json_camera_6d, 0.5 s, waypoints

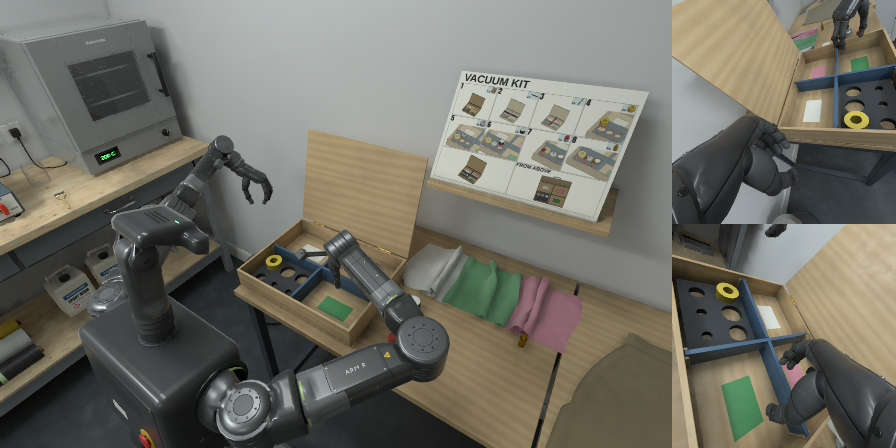R 2 152 1095, 5 79 60, -8 -60 80, 62, tips 15 8 124, 24 85 125, 7 86 125, -10 41 65, -22 39 59. L -283 -85 1342, 5 89 45, -100 3 4, 31, tips 15 -23 124, 21 -70 125, 4 -70 125, -12 -70 121, -27 -72 109. Base. Camera 903, -6 -80 -60
{"right": {"position": [0.002, 0.152, 1.095], "rotation": [-0.995, 0.091, -0.032, -0.081, -0.600, 0.796], "gripper": 0.062, "thumb": [0.015, 0.008, 0.124], "index": [0.024, 0.085, 0.125], "middle": [0.007, 0.086, 0.125], "ring": [-0.010, 0.041, 0.065], "little": [-0.022, 0.039, 0.059]}, "left": {"position": [-0.283, -0.085, 1.342], "rotation": [-0.020, 0.453, -0.891, -0.999, 0.032, 0.039], "gripper": 0.031, "thumb": [0.015, -0.023, 0.124], "index": [0.021, -0.070, 0.125], "middle": [0.004, -0.070, 0.125], "ring": [-0.012, -0.070, 0.121], "little": [-0.027, -0.072, 0.109]}, "base": [0.000, 0.000, 0.000]}

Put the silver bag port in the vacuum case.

{"right": {"position": [0.158, 0.214, 1.002], "rotation": [-0.999, 0.050, 0.021, -0.014, -0.602, 0.799], "gripper": 0.062, "thumb": [0.015, 0.008, 0.124], "index": [0.024, 0.086, 0.125], "middle": [0.007, 0.086, 0.125], "ring": [-0.010, 0.041, 0.066], "little": [-0.021, 0.039, 0.059]}, "left": {"position": [-0.283, -0.085, 1.341], "rotation": [-0.020, 0.455, -0.890, -0.999, 0.031, 0.039], "gripper": 0.032, "thumb": [0.015, -0.023, 0.124], "index": [0.021, -0.070, 0.126], "middle": [0.004, -0.070, 0.125], "ring": [-0.012, -0.071, 0.122], "little": [-0.027, -0.072, 0.109]}, "base": [0.000, 0.000, 0.000]}
